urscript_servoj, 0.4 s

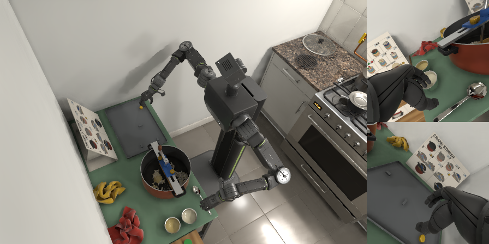R joints 104 102 -125 128 48 -45 41, 390 -403 172, 0 -3 -100, 100 -1 0, 44, tips 13 11 105, 20 67 105, 5 67 105, -9 34 55, -18 33 49. L joints -35 50 23 124 58 -55 16, 371 356 123, 0 -24 -97, -100 0 0, 35, tips 13 -15 105, 18 -63 105, 3 -63 105, -10 -64 102, -24 -66 92. Torso joints 819. Base. Camera 820 720 1620, -33 -49 -81, -88 48 6
servoj([1.8102, 1.7885, -2.1805, 2.2254, 0.8399, -0.7857, 0.7224]) # right
rq_move(115) # right
set_thumb([0.013, 0.011, 0.105]) # right
set_index([0.020, 0.067, 0.105]) # right
set_middle([0.005, 0.067, 0.105]) # right
set_ring([-0.009, 0.034, 0.055]) # right
set_little([-0.018, 0.033, 0.049]) # right
servoj([-0.6126, 0.8761, 0.4089, 2.1709, 1.0065, -0.9587, 0.2853]) # left
rq_move(144) # left
set_thumb([0.013, -0.015, 0.105]) # left
set_index([0.018, -0.063, 0.105]) # left
set_middle([0.003, -0.063, 0.105]) # left
set_ring([-0.010, -0.064, 0.102]) # left
set_little([-0.024, -0.066, 0.092]) # left
set_torso([0.819])
set_base([0.000, 0.000, 0.0000])

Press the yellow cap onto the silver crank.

servoj([1.6529, 1.8706, -2.1253, 1.9166, 1.2414, -0.4968, 0.1946]) # right
servoj([-0.6121, 0.8761, 0.4081, 2.1714, 1.0047, -0.9595, 0.2865]) # left
rq_move(142) # left
set_thumb([0.013, -0.015, 0.104]) # left
set_index([0.018, -0.062, 0.105]) # left
set_ring([-0.010, -0.063, 0.102]) # left
